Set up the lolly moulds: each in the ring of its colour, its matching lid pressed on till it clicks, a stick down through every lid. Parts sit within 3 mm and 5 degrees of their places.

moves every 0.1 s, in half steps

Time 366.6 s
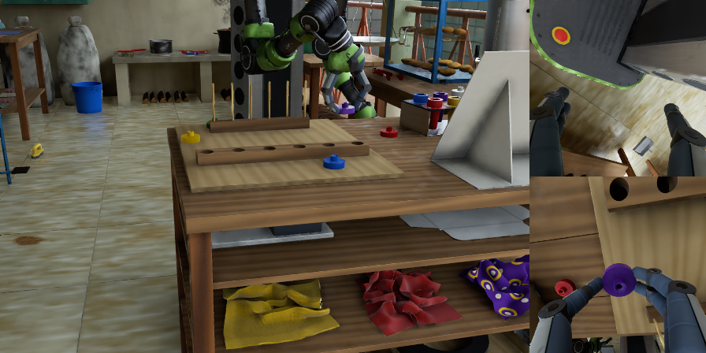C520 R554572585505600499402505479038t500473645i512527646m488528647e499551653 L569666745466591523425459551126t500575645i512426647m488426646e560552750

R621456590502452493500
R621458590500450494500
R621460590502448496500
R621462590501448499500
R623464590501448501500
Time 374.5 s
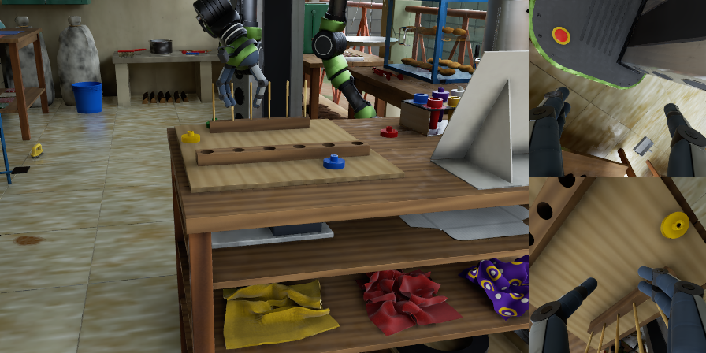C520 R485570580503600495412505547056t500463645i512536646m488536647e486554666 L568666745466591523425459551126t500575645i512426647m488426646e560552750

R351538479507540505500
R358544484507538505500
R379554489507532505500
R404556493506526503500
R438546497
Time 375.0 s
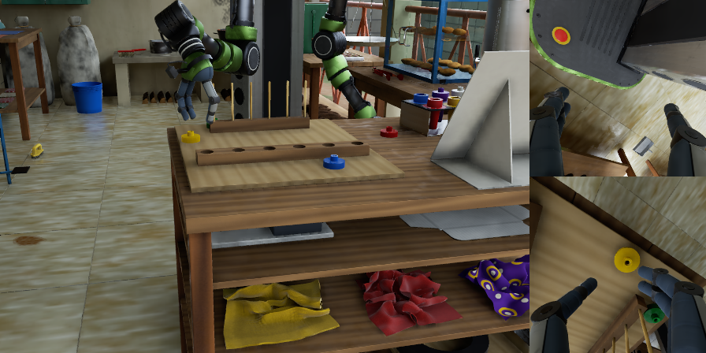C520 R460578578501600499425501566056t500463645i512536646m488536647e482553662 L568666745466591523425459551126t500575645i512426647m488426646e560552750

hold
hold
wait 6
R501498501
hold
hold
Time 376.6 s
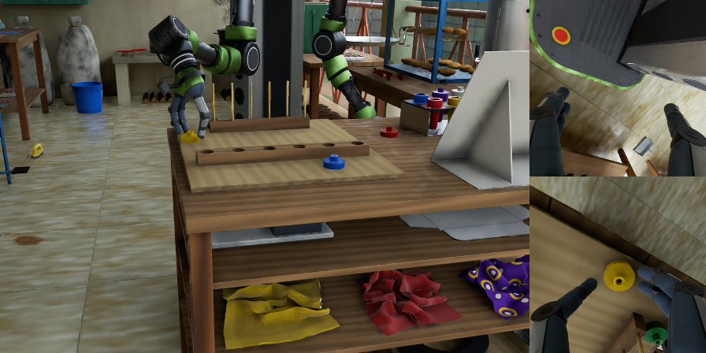C520 R455588577500600500428500569056t500463645i512536646m488536647e482553663 L568666745466591523425459551126t500575645i512426647m488426646e560552750

R501518501t500502500i500498500m500498500
Rt500504499i500497499m500496499
Rt500500501i500499500m500499500
Rt500499500
Rt500503500i500497500m500496500
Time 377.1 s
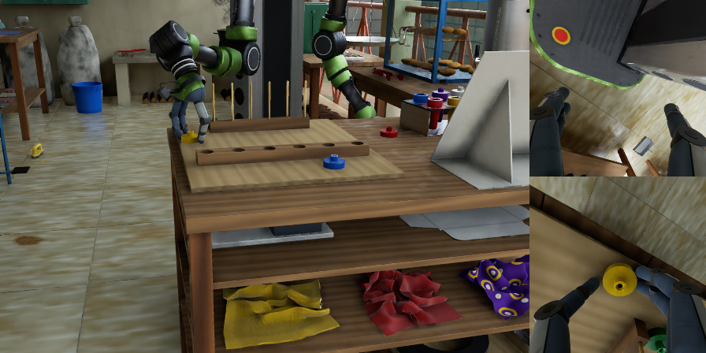C520 R455590577500600500428500569050t500466646i512533646m488533647e482553663 L568666745466591523425459551126t500575645i512426647m488426646e560552750

Rt500511500i500489500m500489500
Rt500504500i500498500m500497500
Rt500502500i500498500m500498500
Rt500504499i500497500m500497499
Rt500510497i500493498m500492498
Rt500514496i500490497m500489497
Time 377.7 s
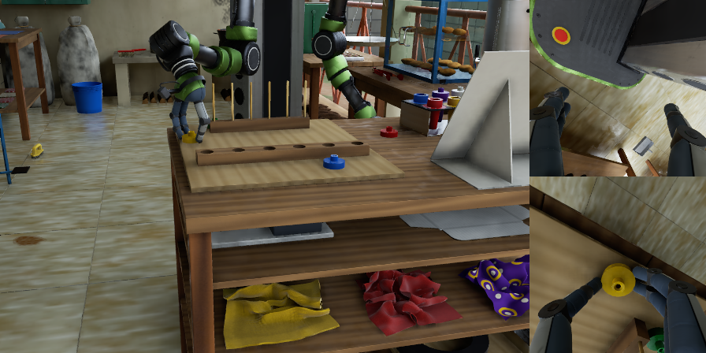C520 R455590577500600500428500569039t500472645i512528647m488527647e482553663 L568666745466591523425459551126t500575645i512426647m488426646e560552750

Ri500490497
Ri500489498
Rm500489498
hold
hold
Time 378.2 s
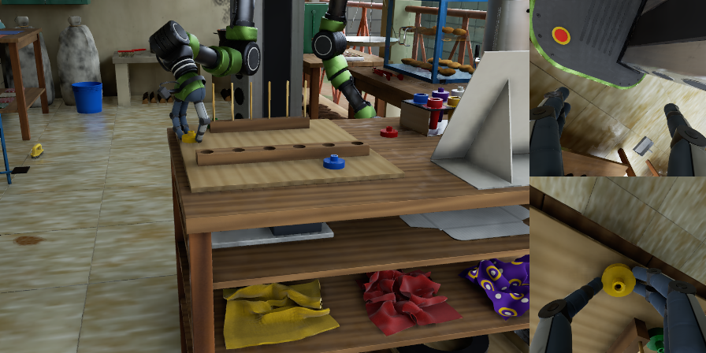C520 R455590577500600500428500569038t500472645i512528646m488527647e482553663 L568666745466591523425459551126t500575645i512426647m488426646e560552750

R508480503
R520462504499496501500
R552450507497488500500
R586448508497480500500
R617454512496472498500
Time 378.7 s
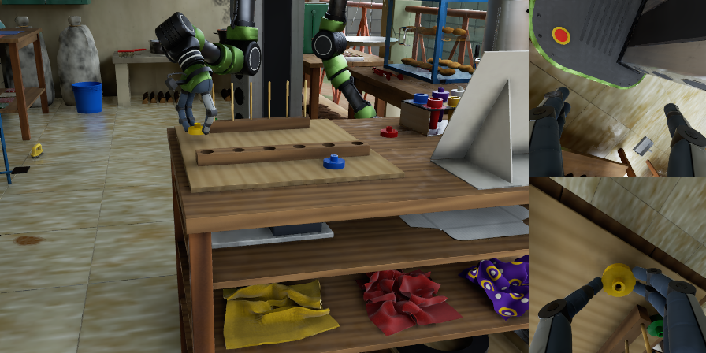C520 R461584578500600499425501566038t500472645i512528646m488527647e484553664 L568666745466591523425459551126t500575645i512426647m488426646e560552750

R637458516496468498500 L500500500
R645466519496462498500
R648470522496460498500
R649474523494456497500
R649476526496454496500
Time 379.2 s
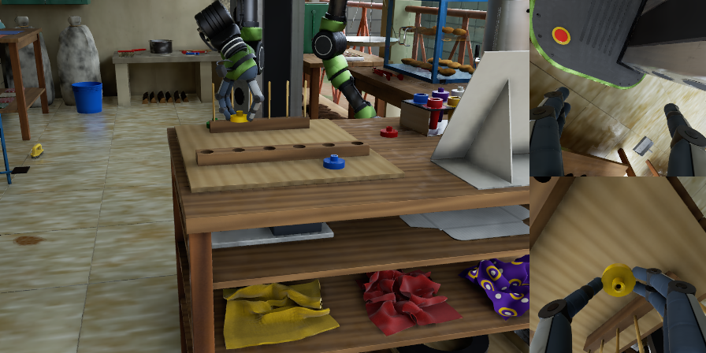C520 R489577581500600496411502545038t500472645i512528646m488527647e487554669 L568666745466591523425459551126t500575645i512426647m488426646e560552750

R650478528496452496500
R650480531496450496500
R649482532496448496500
R647484533496448496500
R646484535499448496500
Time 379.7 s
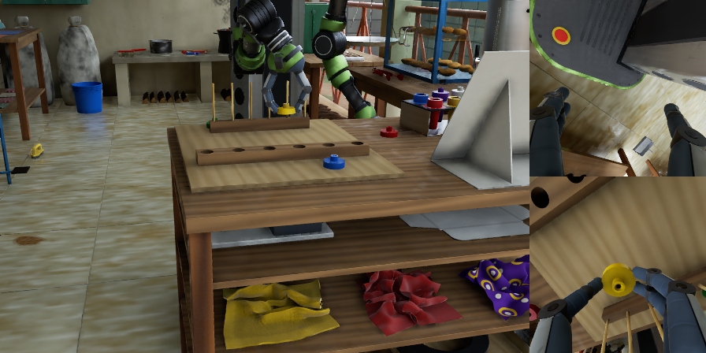C520 R518574586503600494401504514038t500472645i512528646m488527647e489554670 L568666745466591523425459551126t500575645i512426647m488426646e560552750

R644486536499448496500
R641486536499446496500
R640486537500446497500
R638486539500446497500
R638486539501448499500
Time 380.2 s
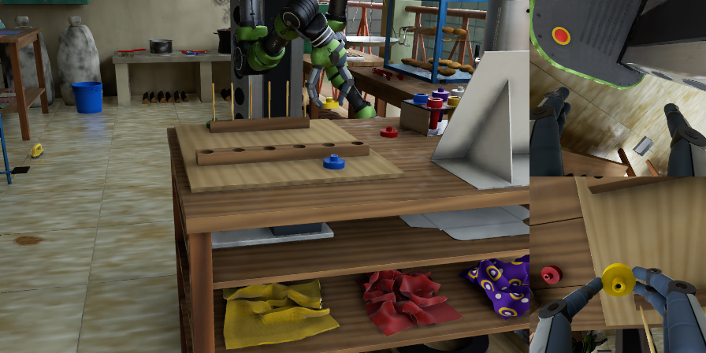C520 R545571593506600495403505478038t500472645i512528647m488526647e493553663 L568666745466591523425459551126t500575645i512426647m488426646e560552750

R640484540501448499500
R640484540503448500500
R641482541501448501500
R643482543501446501500
R645478543500448503500
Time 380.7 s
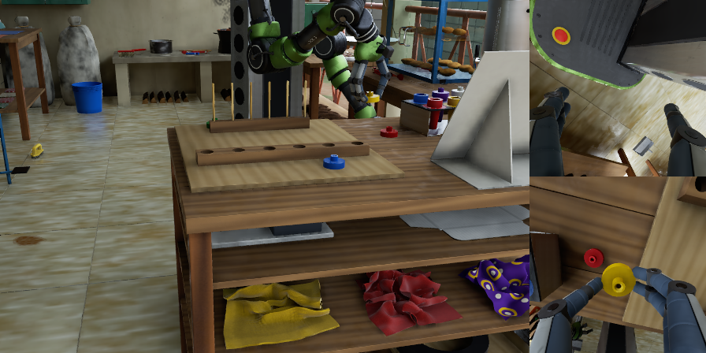C520 R573568600506600498416504446038t500472645i512528647m488526647e506550652 L568666745466591523425459551126t500575645i512426647m488426646e560552750

R644478544501448504500
R644474544501450504500
R644474544501452504500
R644472544500454503500
R644470544500456503500
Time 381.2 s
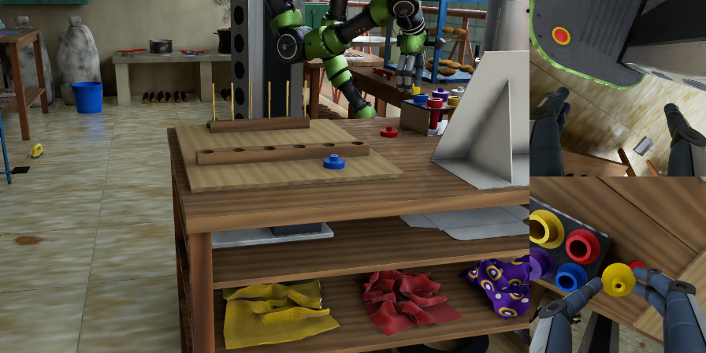C520 R601564608503600500439502421038t500472645i512528647m488526647e526541644 L569666745466591523425459551126t500575645i512426647m488426646e560552750

R644468544500460503500
R641468544498462504500
R627472541499468501500
R608478534499474501500
R570484523
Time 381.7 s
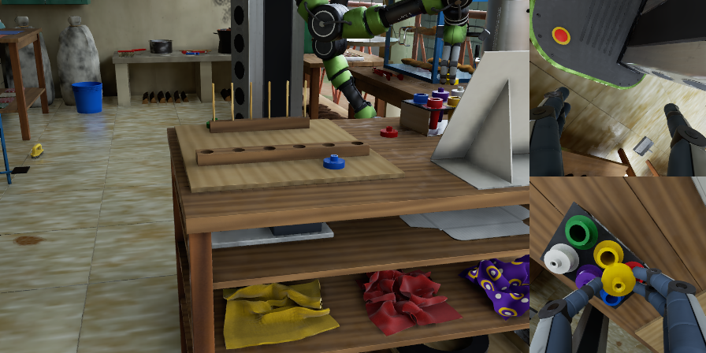C520 R628559616500600500460500408038t500472645i512528647m488526647e548525640 L569666745466591523425459552126t500575645i512426647m488426646e560552750

R536490513
hold
hold
hold
hold
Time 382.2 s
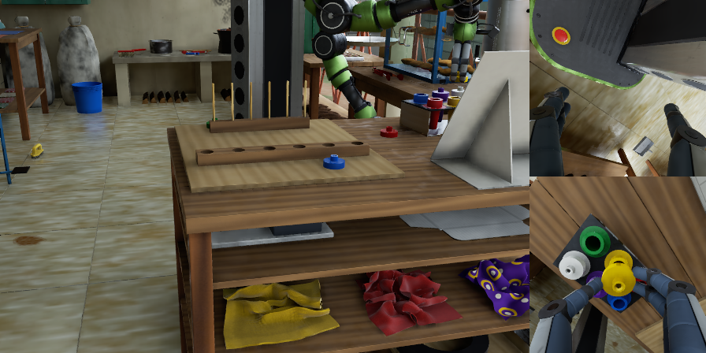C520 R633558617500600500463500407038t500472645i512528647m488526647e552521640 L569666745466591523425459551126t500575645i512426647m488426646e560551750

hold
hold
hold
R494498500
hold
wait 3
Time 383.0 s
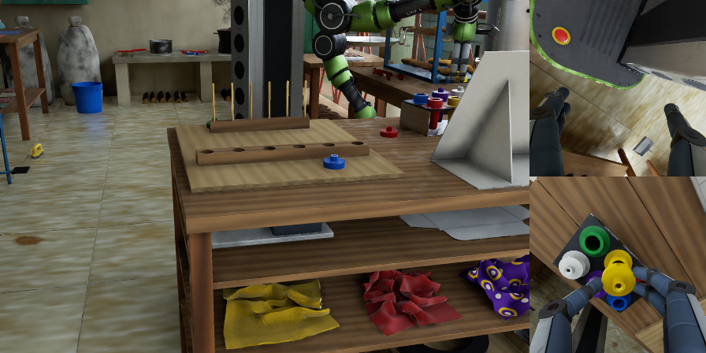C520 R632558617500600500463500407038t500472645i512528647m488526647e551521640 L569666745466591523425459551126t500575645i512426647m488426646e560551750

R500520500500498506500
R503540497501498513500
R504558496503500519500
R506560497506500521500
R501550499
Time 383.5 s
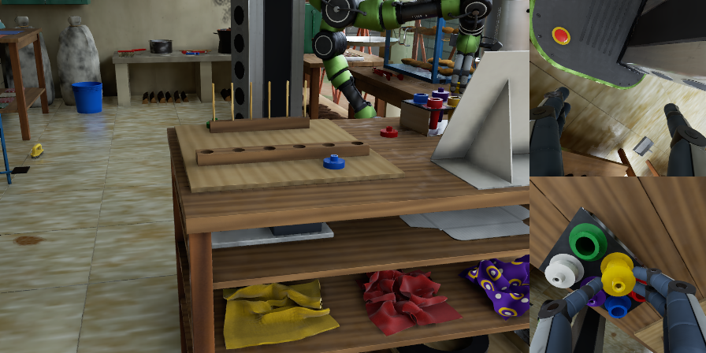C520 R633567617490599502463498407038t500472645i512528647m488526647e555516639 L569666745466591523425459551126t500575645i512426647m488426646e560552750

R499532501
R491518502
R486508505499500496500
R486504505494500484500
R487504504490500474500
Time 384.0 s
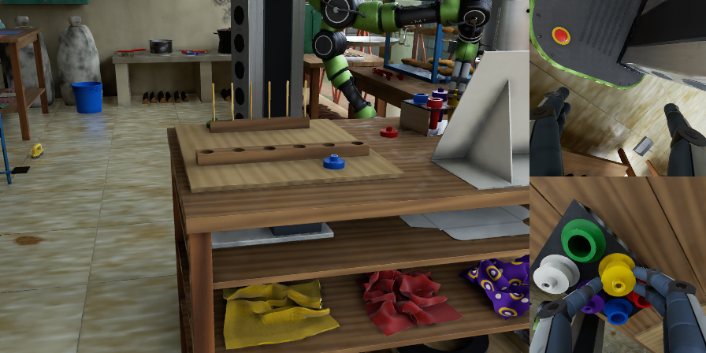C520 R632570617491600501463498407038t500472645i512528647m488526647e555517639 L569666745466591523425459552126t500575645i512426647m488426646e560551750

R491506502491500476500
R496508501
R499512501
R500512500
R499510501t500511498i500488497m500490497
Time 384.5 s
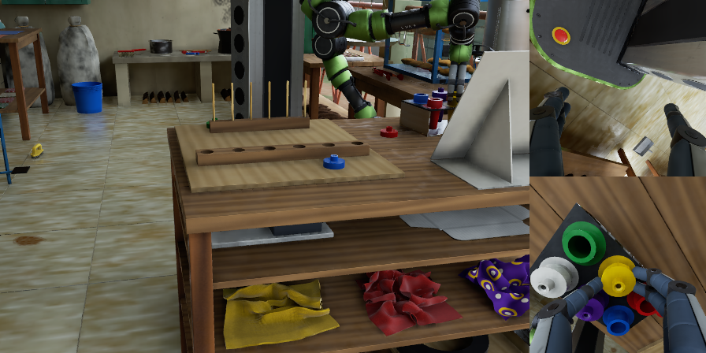C520 R632572617500600498463498407038t500472645i512528647m488526647e549524642 L569666745466591523425459551126t500575645i512426647m488426646e560551750

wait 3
Rt500506499i500495499m500495499
R497502500t500501500i500500501m500500501
R497498500t500499500i500502500m500502500
R497492500t500497500i500503500m500503500
R497474500t500496500i500504500m500504500
R493454495
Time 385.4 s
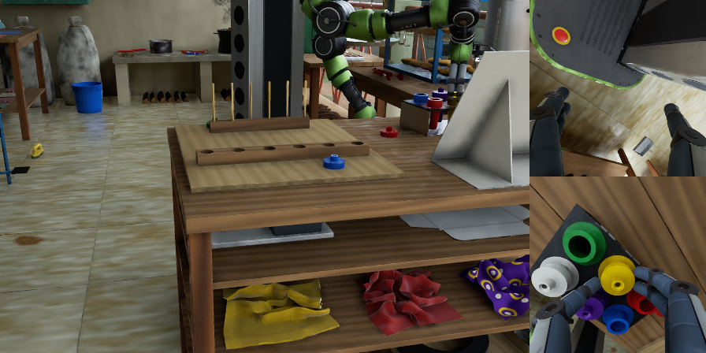C520 R632570617500600498463498407045t500468645i512531647m488530647e549524642 L569666745466591523425459551126t500575645i512426647m488426646e560552750

R473440479499506499500i500502500m500504500
R447440459499512499500t500497500i500503500m500505500
R419456436499522499500t500495500i500504500m500506500
R402474416500528500500t500496500m500504500
R391492405500534500500
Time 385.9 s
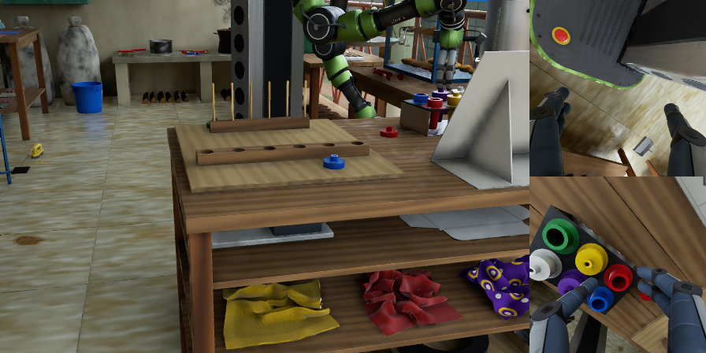C520 R620562607501600498453498412055t500463645i512535647m488536647e543528639 L569666745466591523425459552126t500575645i512426647m488426646e560551750

R390502400500538500500
R391506396499540499500i500501500
R394508394499540499500
R396508392499540499500
R399508389500538500500
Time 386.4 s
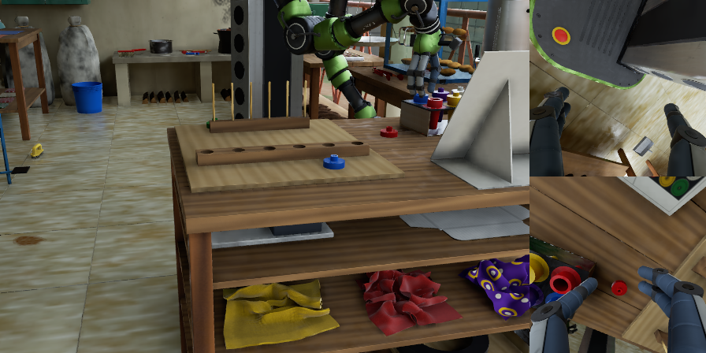C520 R600563586502600497431499427056t500463645i512536647m488536647e530534634 L568666745466591523425459551126t500575645i512426647m488426646e560551750

R399510389500538500500
R400508388499534501500
R400510388499532501500
R400512388500528500500
R400516391500526500500
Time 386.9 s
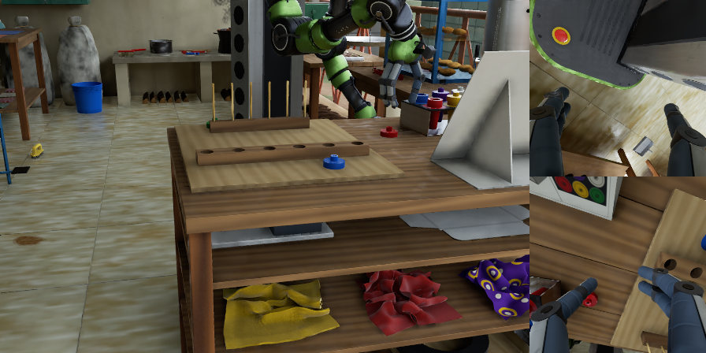C520 R582565566501600497418499443056t500463645i512536647m488536647e521534626 L568666745466591523425459551126t500575645i512426647m488426646e560551750

R398518392501522501500
R396522395501520501500
R394526396501518501500
R392534403503514500500
R391538408503512500500
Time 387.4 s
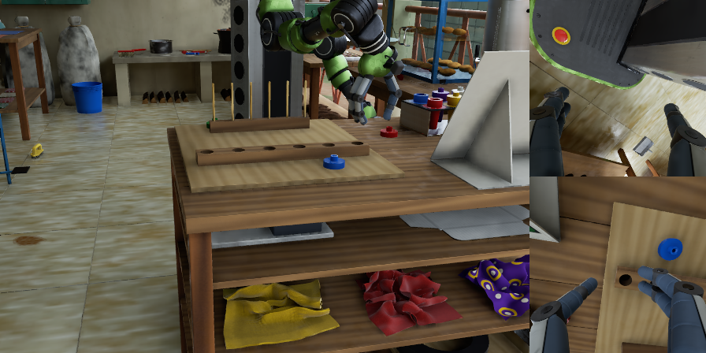C520 R560571544500600499411500455056t500463645i512536647m488536647e513530616 L568666745466591523425459551126t500575645i512426647m488426646e560552750

R391544413500510500500
R392548417500508500500
R404552431
R420550446
R449536468
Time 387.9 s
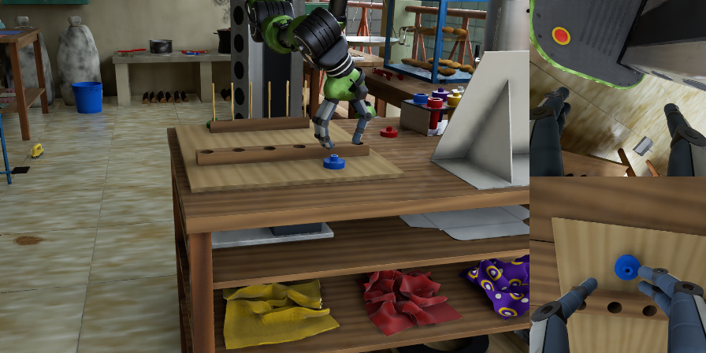C520 R541581529500600501409500459056t500463645i512536647m488536647e505523606 L568666745466591523425459551126t500575645i512426647m488426646e560551750

R472520485
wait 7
R501498504
hold
hold
hold
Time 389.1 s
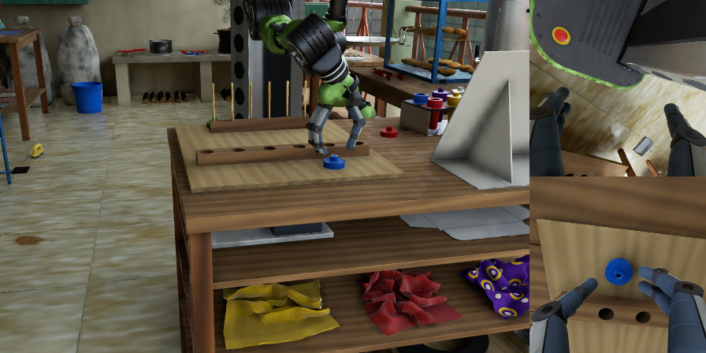C520 R539582528500600500409500459056t500463645i512536647m488536647e504522605 L568666745466591523425459551126t500575645i512426647m488426646e560551750

R501514504
R503530506
R501540507
R501536504
R500526503t500504500i500497500m500497500
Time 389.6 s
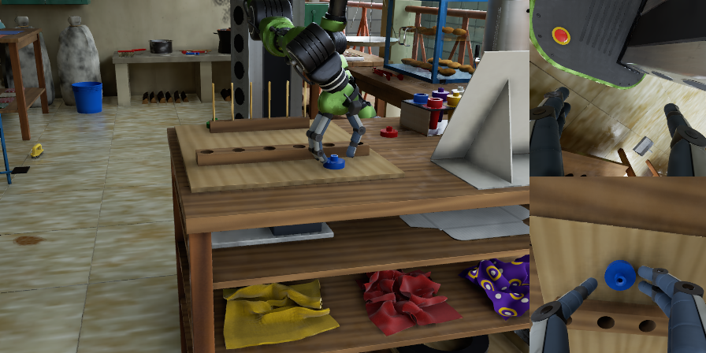C520 R539588528500600500409500459056t500463645i512536647m488536647e504522605 L568666745466591523425459551126t500575645i512426647m488426646e560551750

R499516501t500503500
Rt500505499i500496499m500496499
Rt500501500i500499500m500499500
Rt500499500
Rt500503500i500496500m500496500
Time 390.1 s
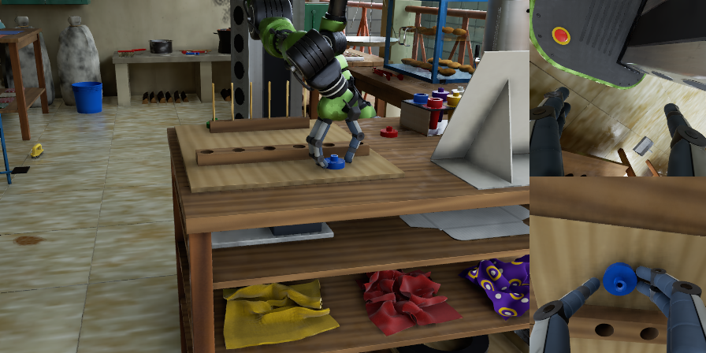C520 R539590528500600500409500459050t500466645i512533647m488533647e504522605 L568666745466591523425459551126t500575645i512426647m488426646e560551750

Rt500511500i500489500m500489500
Rt500504500i500497500m500498500
Rt500499500m500498500
Rt500503499i500497499m500498499
Rt500509498i500492499m500493499
Rt500514497i500489498m500490498
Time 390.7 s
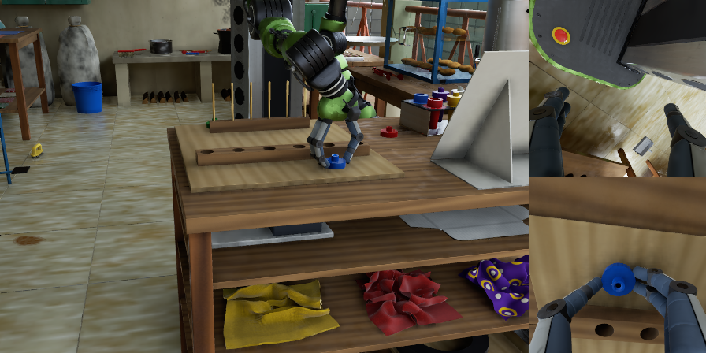C520 R539590528500600500409500459039t500471645i512529647m488527646e504522605 L568666745466591523425459551126t500575645i512426647m488426646e560551750

Ri500489498m500490498
Rt500513496i500489497
hold
Rt500512497m500490498
Ri500488497
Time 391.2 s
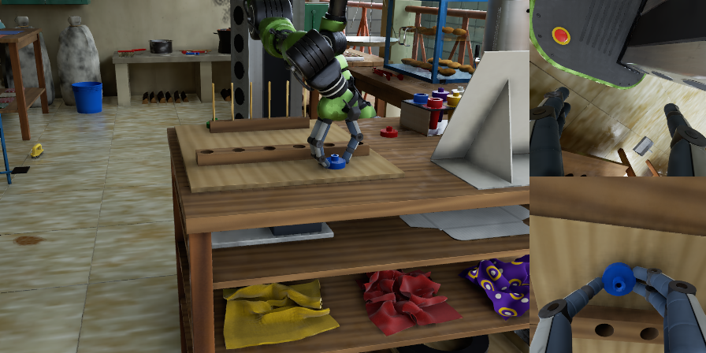C520 R539590528500600500409500459037t500473645i512528647m488527646e504522605 L568666745466591523425459551126t500575645i512426647m488426646e560551750

hold
hold
R504480504500502500500
R510460507500506500500
R526438520500514500500
R545424532500520500500
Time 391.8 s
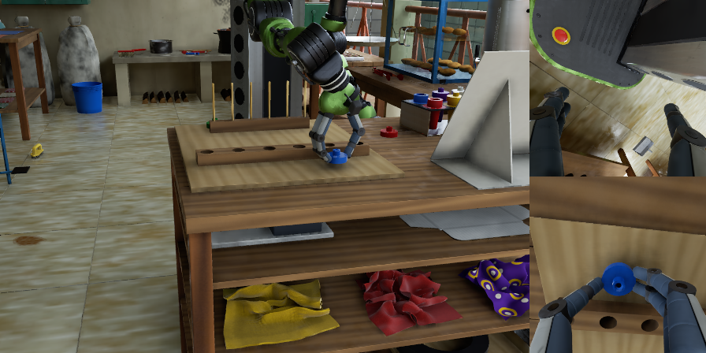C520 R540586529500600500408500461038t500473645i512528647m488526647e504523606 L568666745466591523425459551126t500575645i512426647m488426646e560551750

R566418545500530500500
R581414556501536499500
R589416562501542499500
R592416562501546499500
R592420562501548499500
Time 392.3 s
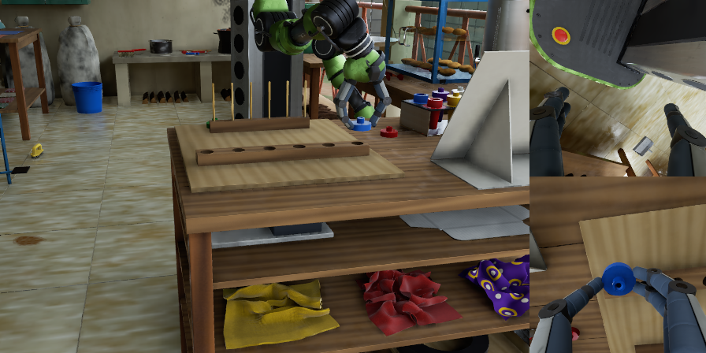C520 R555570538500600500401500484038t500473645i512528647m488526647e509531615 L568666745466591523425459551126t500575645i512426647m488426646e560551750

R592424565501548499500
R595430565500548500500
R599436569500548500500
R606450571500546500500
R610468573500544500500
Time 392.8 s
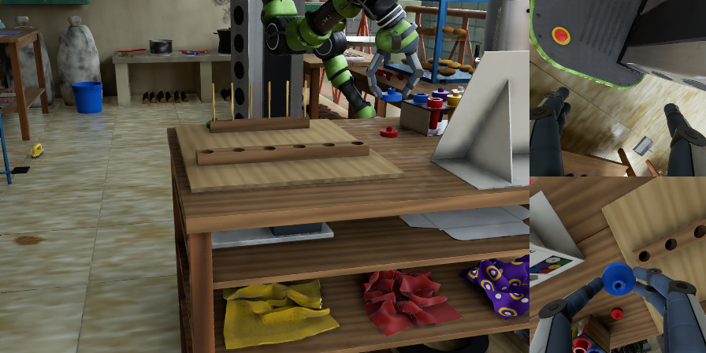C520 R572557549500600500401500514037t500473645i512528647m488526647e517534623 L568666745466591523425459551126t500575645i512426647m488426646e560551750

R609494571500540500500
R601514565497534500500
R573520547497524500500
hold
hold
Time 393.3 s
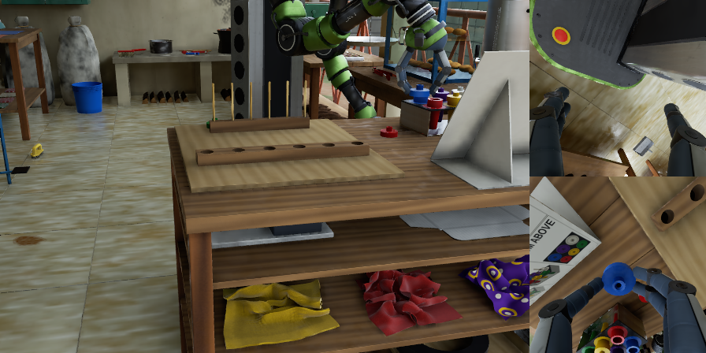C520 R592558562500600500407500537037t500473645i512528647m488526647e525535630 L569666745466591523425459552126t500575645i512426647m488426646e560552750

hold
hold
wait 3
R496498501
hold
hold
